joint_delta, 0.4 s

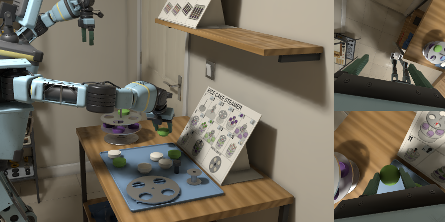R joints 104 50 -99 80 -81 50 -16, 619 -292 98, 37 34 -87, 68 -73 0, 54. L joints 135 45 -88 81 -72 115 -139, 481 309 403, 0 0 -100, 0 -100 0, 110. Torso joints 485. Base. Camera -163 -1718 725, 46 83 -32, 88 -48 2

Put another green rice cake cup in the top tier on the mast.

R569546489700408533709496 B500500500
